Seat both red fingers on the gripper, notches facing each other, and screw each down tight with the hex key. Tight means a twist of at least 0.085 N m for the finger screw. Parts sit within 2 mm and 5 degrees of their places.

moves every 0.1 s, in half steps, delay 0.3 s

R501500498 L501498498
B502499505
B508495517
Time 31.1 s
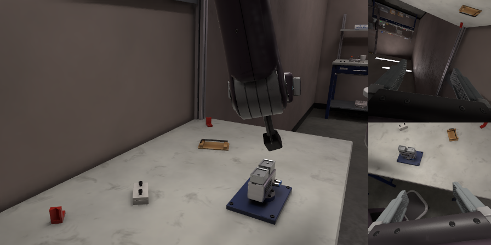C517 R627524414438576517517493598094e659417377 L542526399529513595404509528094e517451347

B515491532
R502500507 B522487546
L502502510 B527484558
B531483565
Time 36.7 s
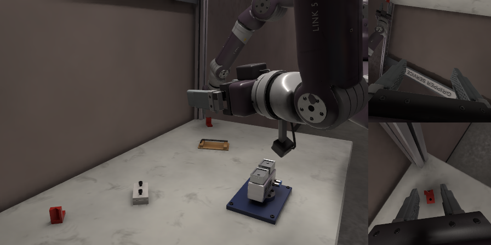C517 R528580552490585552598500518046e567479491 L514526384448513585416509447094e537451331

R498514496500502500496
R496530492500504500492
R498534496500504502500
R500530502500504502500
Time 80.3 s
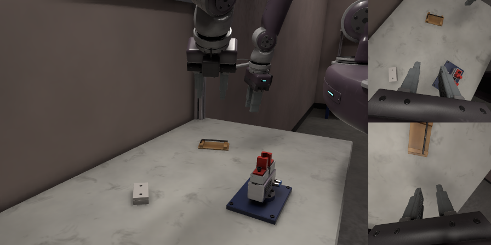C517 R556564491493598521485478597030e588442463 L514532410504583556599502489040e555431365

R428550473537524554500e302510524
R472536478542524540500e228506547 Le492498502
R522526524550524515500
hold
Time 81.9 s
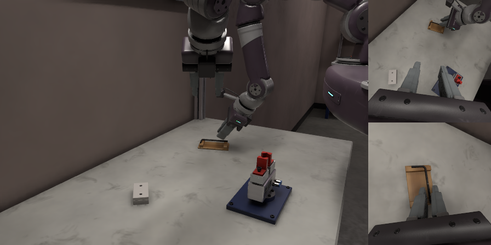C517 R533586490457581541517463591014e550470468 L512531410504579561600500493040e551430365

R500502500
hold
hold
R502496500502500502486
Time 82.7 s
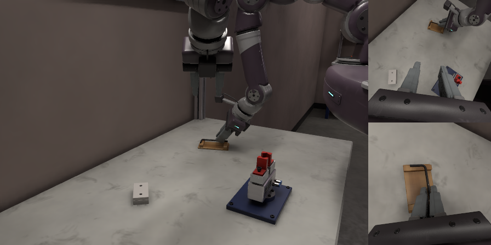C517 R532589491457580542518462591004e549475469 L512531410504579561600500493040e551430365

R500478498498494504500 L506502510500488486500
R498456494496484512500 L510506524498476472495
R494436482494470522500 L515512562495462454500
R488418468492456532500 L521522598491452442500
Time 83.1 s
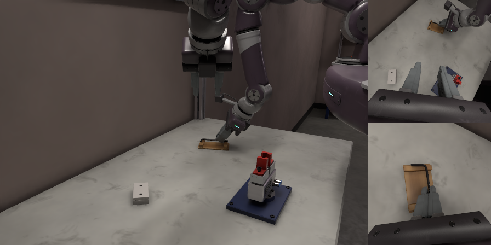C517 R532589491457580542517462591004e550474469 L512531410504579561600499494037e551430365

R485410450492446540500 L523530608489450442500
R485410432495442546500 L525534598489454448500
R483426420495444550500 L521532570492466462500
R485446414495444554500 L514528540496478478500
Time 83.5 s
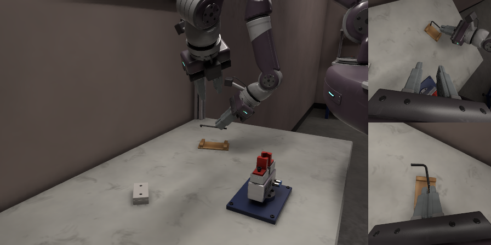C517 R530573486434571524499468595004e557465476 L516535426516578561589463525032e545433373

R487470414497446556500 L506514516500488490500
R491492420499450558500
R495506436499454558500 L500498498
R501510450499458556500
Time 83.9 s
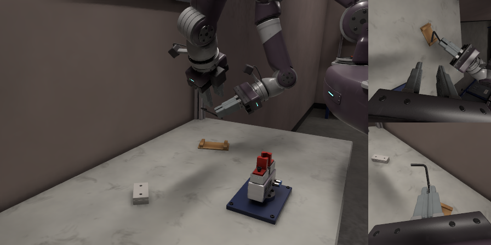C517 R526560469410542489473465590004e564467485 L520542440522577560569444546032e540440384

R506506470498470542500
R508502486498482526500
R504500494500490514500
R502498496
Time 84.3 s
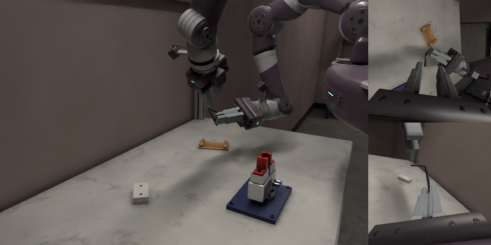C517 R524561456409504459462452579004e565490491 L519542440521576561569444546032e540440385

hold
hold
L500518508498496496491e482508516
L502536520498492492484e476524526
L504544526498490492500
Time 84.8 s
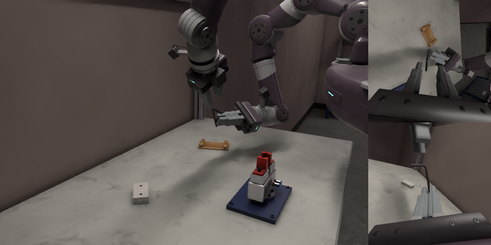C517 R525561455411496454462449577004e566497493 L519542440521576561569444546032e540440385

L508542526498490494500
L510532524498492496500
L510524518
L508512508
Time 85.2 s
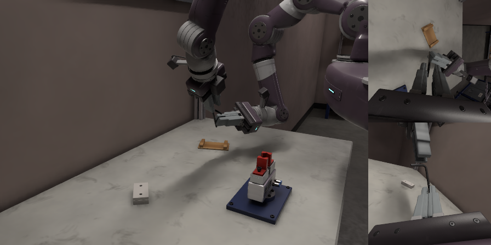C517 R525561455411496454462449577004e566497493 L519547443522576561565442549016e536445389

hold
hold
hold
hold
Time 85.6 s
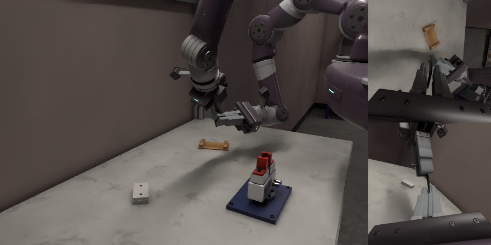C517 R525561455411496454462449577004e566497493 L521554449522577561561441553016e536450393

L500498500502502500500
L500496502504502500484
hold
L500498498
hold
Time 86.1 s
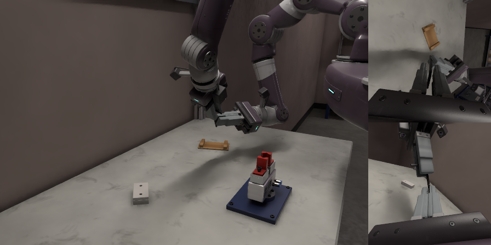C517 R525561455411496454462449577004e566497493 L521554449522576561561441553016e536450393

hold
L502498498
hold
hold
R502498498500500500528
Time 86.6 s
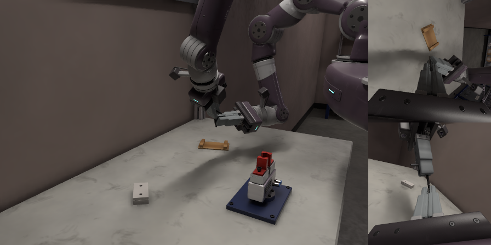C517 R525561455411496454462449577004e566497493 L521554449522576562561440552004e535450393

hold
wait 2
L500490492
L496476480
L492464470
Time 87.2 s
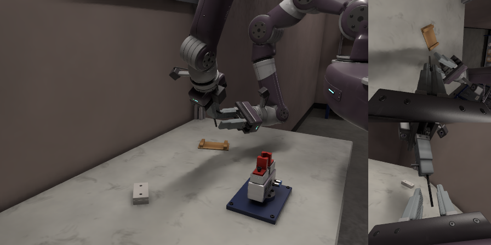C517 R525561455411496454462449577032e566497493 L521554449522575562561440552004e535450393

L490456464
L493446454492502504500
L501436442480508512500
L515428428472510516500
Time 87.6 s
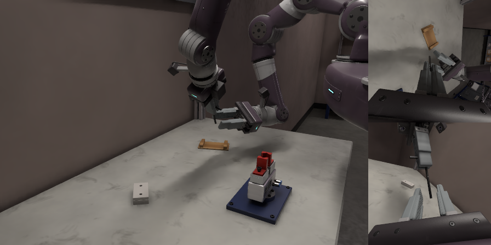C517 R525561456411496454462449577032e566497493 L520551447522575562561440552004e536446390

L533424416470512516500
L549434407468514516500
L559452399466514516500
L565482397464514514500
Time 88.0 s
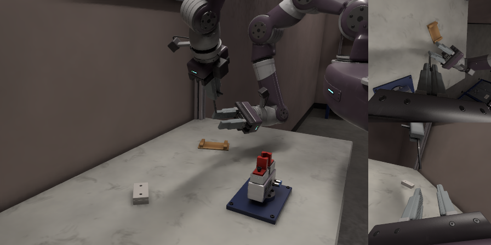C517 R525561455411496454462449577032e566497493 L520536433517584552567451556004e545432382

L567520397462514514500
L557548409462514514500
L541566428466514514500
L525568452472512510500
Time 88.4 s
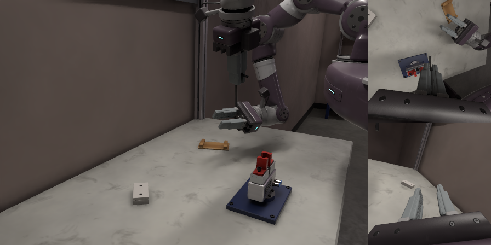C517 R525561455411496454462449577032e566497493 L532526412510595530577474558004e563418371

L512554476480508506500
L506532490490504504500
L504512496
hold
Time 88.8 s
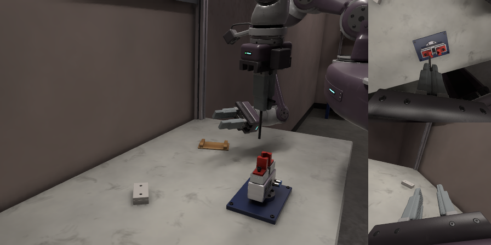C517 R525561455411496454462449577032e566497493 L541539397502600505584496554004e564420374

hold
hold
L490508494
L482520488
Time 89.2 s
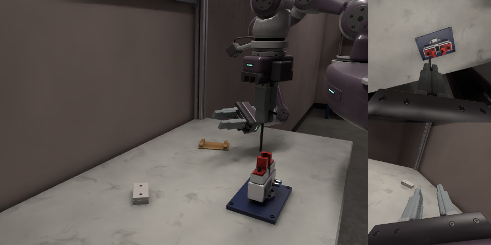C517 R525561455411496454462449577032e566497493 L542544396500600501585499552004e561422378

L488524490
L496522494
L502512496
L502502498500500502500
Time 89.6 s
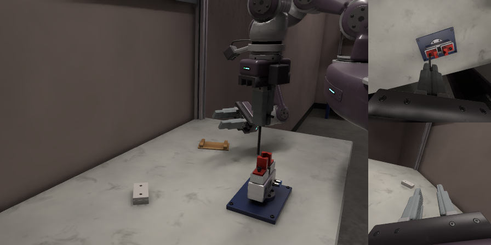C517 R525561455411496454462449577032e566497493 L540546395501600501585499552004e558423379

hold
hold
hold
L506500500
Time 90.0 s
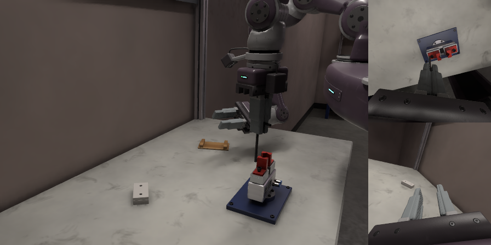C517 R525561455411496454462449577032e566497493 L539549394500600501585499552004e556425381

L510502500
L508504500
L504506498
L502506498
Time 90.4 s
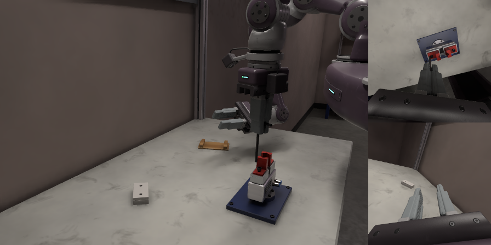C517 R525561455411496454462449577032e566497493 L540549395500600500585500552004e556426381

L502506498
L502508498
L500508498
L500506498
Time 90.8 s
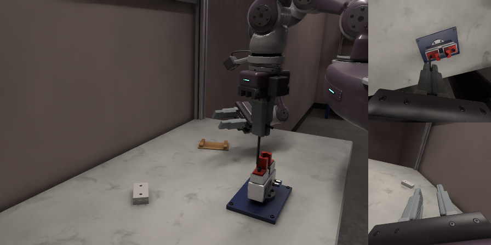C517 R525561455411496454462449577032e566497493 L540551395500600500585500552004e555426382

L502504498
L502498498
hold
hold
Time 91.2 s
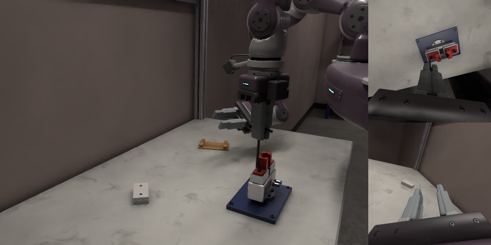C517 R525561455411496454462449577032e566497493 L540553395500600500585500552004e554428383

hold
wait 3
L506498498
L510498498
L508502498
